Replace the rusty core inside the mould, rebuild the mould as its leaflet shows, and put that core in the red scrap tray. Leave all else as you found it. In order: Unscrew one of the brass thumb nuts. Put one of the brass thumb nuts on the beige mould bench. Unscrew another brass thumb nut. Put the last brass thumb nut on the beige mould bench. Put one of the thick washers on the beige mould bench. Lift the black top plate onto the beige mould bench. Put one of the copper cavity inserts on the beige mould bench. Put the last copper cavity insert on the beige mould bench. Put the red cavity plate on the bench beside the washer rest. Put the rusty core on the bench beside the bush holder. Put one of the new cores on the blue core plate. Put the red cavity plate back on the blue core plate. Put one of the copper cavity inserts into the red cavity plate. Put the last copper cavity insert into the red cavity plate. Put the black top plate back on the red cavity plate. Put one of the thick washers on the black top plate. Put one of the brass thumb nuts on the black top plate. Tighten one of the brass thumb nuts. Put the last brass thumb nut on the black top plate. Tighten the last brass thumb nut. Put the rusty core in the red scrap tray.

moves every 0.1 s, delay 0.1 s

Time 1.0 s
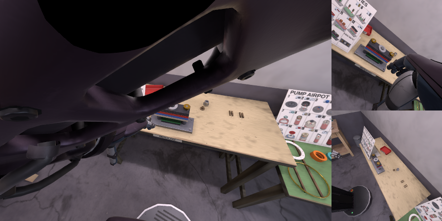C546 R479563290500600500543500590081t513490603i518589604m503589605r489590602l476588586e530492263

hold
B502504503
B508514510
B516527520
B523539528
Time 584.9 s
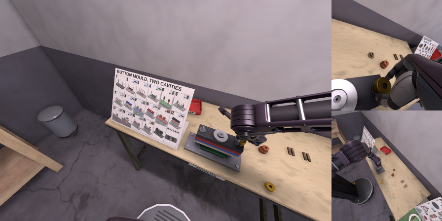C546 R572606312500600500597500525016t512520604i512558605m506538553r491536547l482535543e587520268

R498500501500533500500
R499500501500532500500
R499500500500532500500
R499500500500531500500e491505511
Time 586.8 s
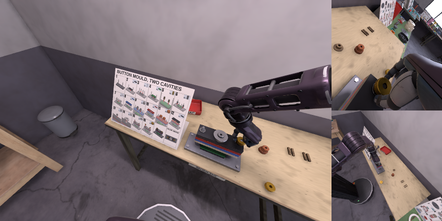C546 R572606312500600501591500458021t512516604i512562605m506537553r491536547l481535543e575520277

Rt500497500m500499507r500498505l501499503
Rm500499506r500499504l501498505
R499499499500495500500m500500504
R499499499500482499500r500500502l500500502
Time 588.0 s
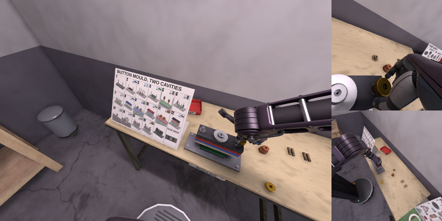C546 R572605312500600500588500547027t512512604i512567605m506536563r491534555l482533550e583515267

R500499500500461500500e547531464
R500499500501462500500e543533462
R499499500501462500500e538535460
R498499500500461500500e532535460
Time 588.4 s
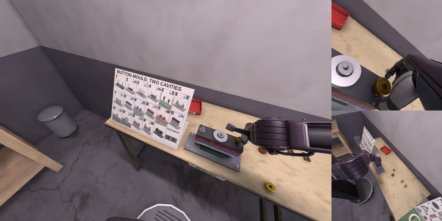C546 R572606313500600500554500584027t512512604i512567605m506536563r491534555l482533550e599525255

R499500500500461500500e525533463
R500500501500462500500e519529467
R500500500500461501500e513522473
R499500500500461501500e509515481
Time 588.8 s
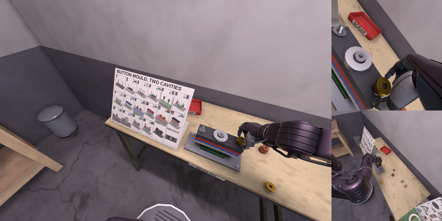C546 R571605314501600500506500600027t512512604i512567605m506536563r491534555l482533550e609537241

R499499500501467501500
R499499500501480500500
hold
hold
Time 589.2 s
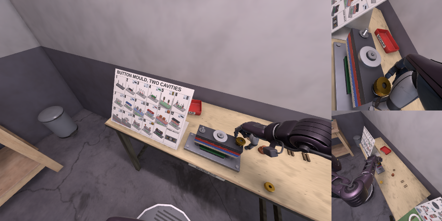C546 R571606314500600500469500595027t512512604i512567605m506536563r491534555l482533550e611541236

Rt500505500i500495500
hold
Rt500505500i500494500
Rt500504500i500494500
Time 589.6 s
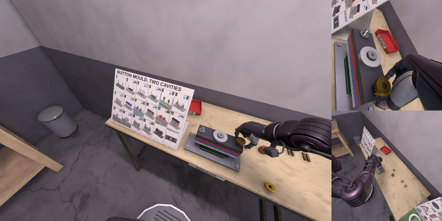C546 R571606314500600500469500595021t513516605i512563606m506536562r491534555l482533550e611541236

Rt500504500i500494500
Rt500504500i500499500
Rt500504500
Rt500504499i501492498
Rt501509498i502485497m500500498r500500498l500500498
Rt501514496i503481495m500500497
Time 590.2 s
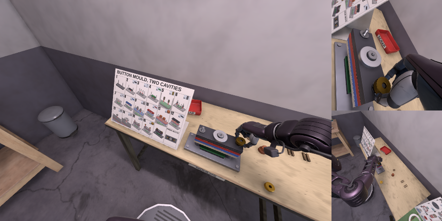C546 R571606314500600500469500595016t513520605i512560606m506536563r491534555l482533550e611541236

Rr500500498l500500498
Rm500500497r500500498l500500498
Rr500500498
Rm500500497r500500498l501500498
hold
R498500500500501500500m500500497r500500498l500500498
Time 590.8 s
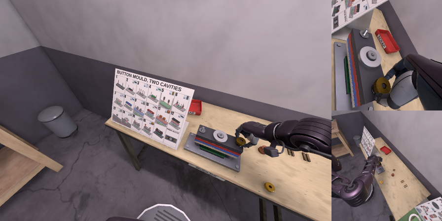C546 R571606314500600500469500595015t513520604i513558606m506536557r492534551l483533546e611541236

R498500500500509500500
R498499499500520500500
R499500499500529500500t503514496i502484495m500501498r500501498l500501499
R499500499500532500500
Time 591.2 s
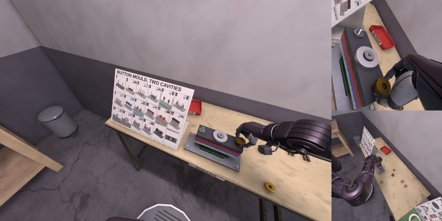C546 R571606314500600500485500599015t511520604i513558606m506536554r492534549l482533544e611542236

R499500499500532500500
R498500499500532499500
R498500499500532499500e492497523
R498500499500532500500
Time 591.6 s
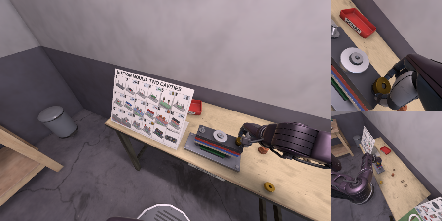C546 R572606313500600501527500596016t513520604i513558605m506537553r492535548l482534544e610543241

R497500499500532500500e486487528
R497500499499533500500e480477532
R497500500499532499500e474468534
R498500500499532500500e470466533
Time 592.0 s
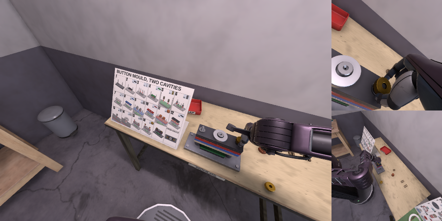C546 R572605313499600501564500577015t512520604i513558605m506537553r492535548l482534544e605538252

R498500500500532500500e467466532
R498500499500532500500e464468530
R498500499499533499500t505514497r500501499l500501499e460470528
R498500500499533500500e458473525
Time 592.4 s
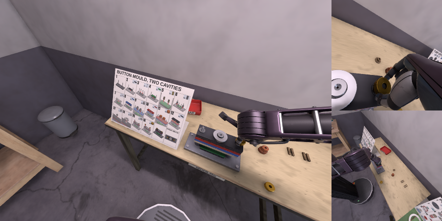C546 R572606312500600501590500544015t512520604i513558605m506537553r492535548l482534543e594526264

R498500500499533500500e458476523
R498500500500532500500
R498500500500532500500e478497516
R498500500500532500500
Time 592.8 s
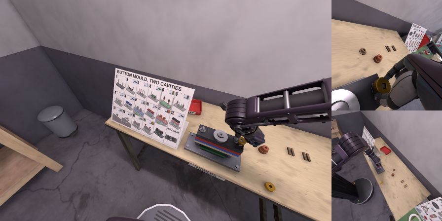C546 R572606312500600501600500504015t513520604i513558605m506537553r492536547l482535543e580517272

R498500500499533500500
R497500501499532500500e491507511
R498500501500523500500
hold
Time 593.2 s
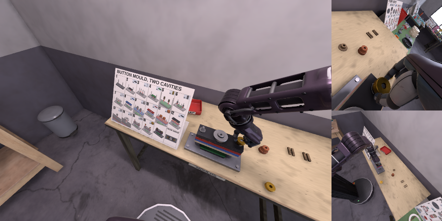C546 R572605311500600500593500463016t514520604i513558605m506537553r492536547l482535543e576519277

R498499500500503500500
hold
hold
R498500501t502513497i501487497
Rt501505499i500494499
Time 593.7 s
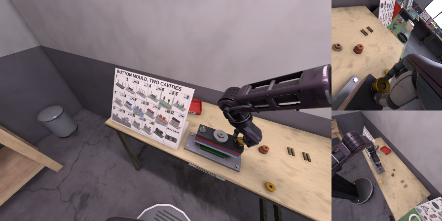C546 R571605311500600500591500458016t514519604i513558605m506537553r492536547l482535543e575519277

Rt500499500i500501500
Rt500497500i501502500
Rt501495500i501504500
Rt500493500i500507500m500499503r500500502l500499503
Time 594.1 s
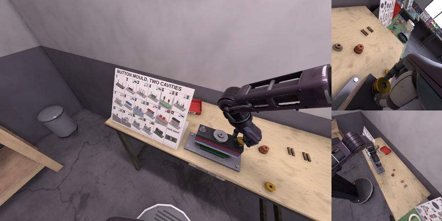C546 R571605311500600500591500458018t514518604i513560606m506537553r492536547l482535543e575519277

Rt499495500m500500505r500499503
Rm500500505r500498504l500498505
R499499499500499500500i500501500m499500505r500499505
R499499499500489500500m499500504r500500503l500500502
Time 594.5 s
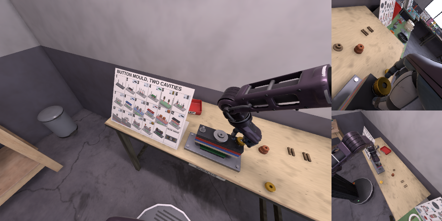C546 R571605311500600500591500458027t513512604i513567606m506537558r492534550l482534546e575519277

R499499500500475500500m500500503r500500503l501500501
R499499500500464500500l501500502e505489489
R499499500500461500500m500500501
R499499499500461500500r500500501
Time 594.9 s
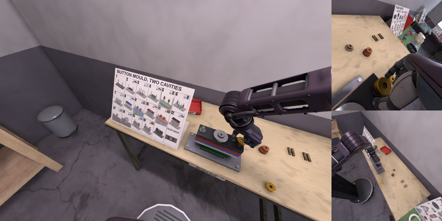C546 R572605312500600500599500483028t513512604i513567606m505537562r492534554l482533549e576517275

R499500499500462500500
R499500499500461500500
R499500500500461500500e532508475
R499499500500461500500e543520470
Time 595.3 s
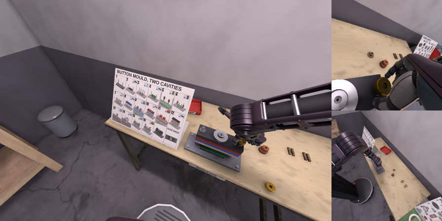C546 R572606312500600500594500535028t513512604i513567606m505537562r492534555l482533550e581514269

R500500499501462500500e548529465
R500499500501462500500e545532463
R499500500500462500500e541535461
R499499500500461500500e535535461
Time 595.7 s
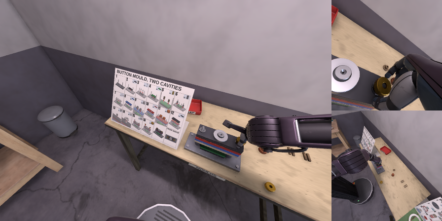C546 R572605313500600500564500576028t513512604i513567606m505537562r492534555l482533550e597523257

R499500500500461500500e529534461
R500500500501462501500e522531464
R499501500500462501500e516525470
R499500500500461500500e511518477
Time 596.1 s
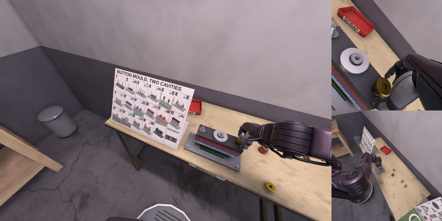C546 R571605313500600500518500598028t513512604i513567606m505537562r492534555l482533550e608536243

R499500500500462500500
R499499501501472500500
hold
R499500500
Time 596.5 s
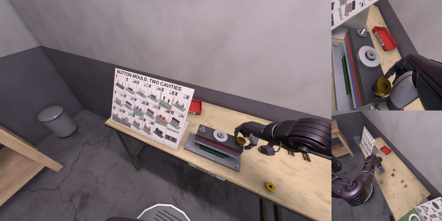C546 R571606314500600500472500596028t513512604i513567606m505537562r492534555l482533550e611540237

Rt500504501i500496500
Rt500505500i500495500
Ri500495500
Rt500505500i500494500
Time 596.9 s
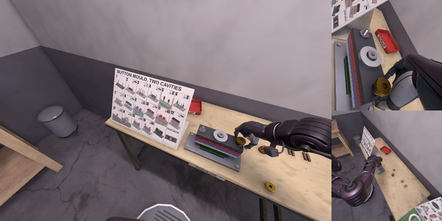C546 R571606314500600501469499595023t513515605i513564606m505537562r492534555l482533550e611540236

Ri499494500
Rt499504500i499494500
Rt499502499i500496499
Rt500507498i501491497m500500499r500500499l500500499
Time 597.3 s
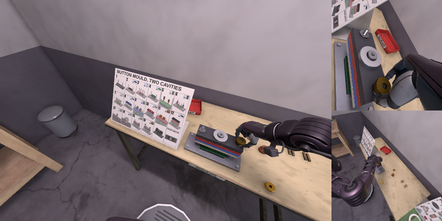C546 R571606314500600500469500595017t513518604i512559605m505537562r492534555l482533550e611540236

Rt501513497i502486496m500500497r500500497l500500498
Rt501515497i502485496
Rm500500497r500500498l501500498
Rm500500497r500500498l501500498
Ri503485496r500500498
Rm500500497r500500498l500500498
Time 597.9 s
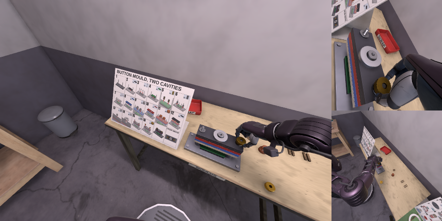C546 R571606314500600500469500595016t513519604i512558605m505537558r492534552l483533547e611540236

hold
Rm500500498r500500498l500500498
R498499499500504500500m500500498r500500498
R498499499500515500500
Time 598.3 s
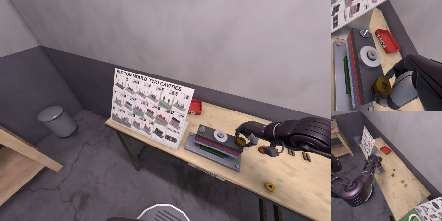C546 R571606314500600500469500595016t513519604i514558605m505537555r492534550l483533545e611540236

R499499499500525500500
R499499499500531500500
R498499500500531500500t503514497m500501499r499501499l500501499
R498499500500532500500
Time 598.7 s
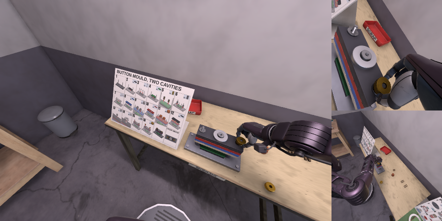C546 R571606313500600500496500600015t511520604i514558605m505537553r492534549l483533544e611541238

R498499500500532500500
R498499499500532500500
R498499499500532500500e489493526
R498500499500532500500t504514497r500501499l500501500e484482529
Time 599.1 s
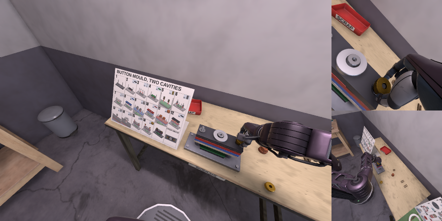C546 R572606313500600500537500593016t511520604i514558605m505538553r491534548l482534543e609542245

R498500499500532499500e478472532
R498500500500532499500e472467533
R498500500499532500500e468466532
R498499500499532500500t505514496i501485496r500501500e465466530
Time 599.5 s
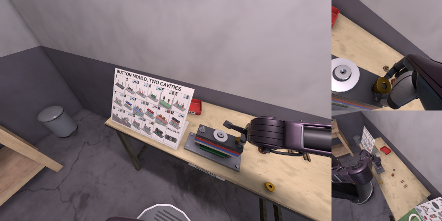C546 R572606313500600501572499570016t512520604i514558605m505538553r491535547l482535543e602533257

R498499499499532500500e463468528
R498500499500532500500e460471526
R498500500500532500500e459474523
R498499500500532500500e462480520
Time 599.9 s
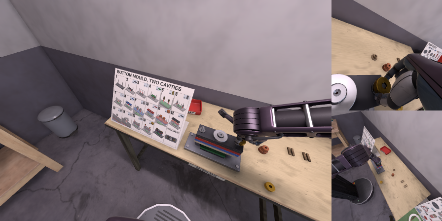C546 R572606312500600501594500534016t513520604i513558605m505538553r491536547l482535543e588522267

R498499501500532500500
R498499501500532500500
R498500500499532501500
R498500500499533501500e490506511
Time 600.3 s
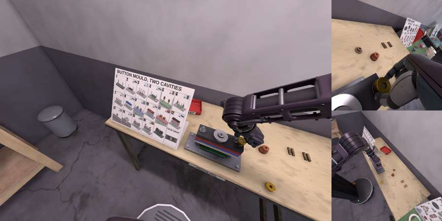C546 R572606312501600501600499493016t514520604i513558605m505538553r491536547l482535543e578518274

R498499500500528501500
R498499500500517500500
hold
R499500500500501500500
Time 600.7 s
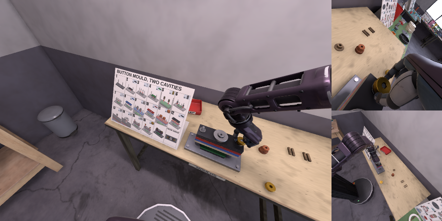C546 R571605311500600500591500459016t514520604i513558605m505538553r491536547l482535543e575519277

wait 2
Rt502512498i501487497
Rt500505499i500495499
Rt500499500i500501500
Rt500497500i500503500
Rt501496500i501504500
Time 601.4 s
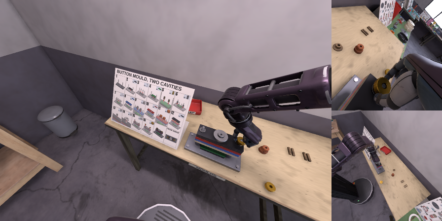C546 R572606311500600500591500458018t513518604i513560606m505538553r491536547l482535543e575520277

Rt500493500i500507500m500499504r500500501l500500501
R498499500t500495500m500498506r500498505l501498503
Rt499498500i499503500m500499506r500499504l500498504
R498499500500499500500m500500505l500499502
